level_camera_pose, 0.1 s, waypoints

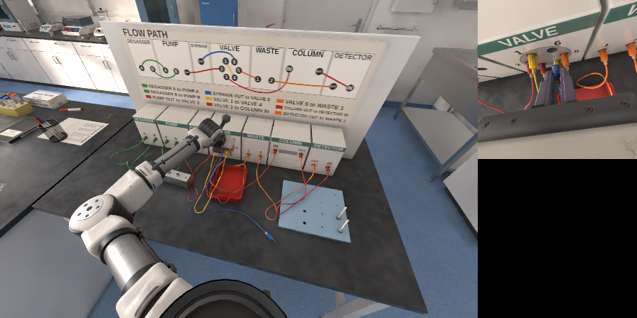R -62 542 640, 15 79 59, 97 0 -24, 11. Base. Head -11 44. Camera 660, 0 69 72, 100 0 0
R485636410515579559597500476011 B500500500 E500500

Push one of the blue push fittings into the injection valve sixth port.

R485636410515580558597500476000 E501500
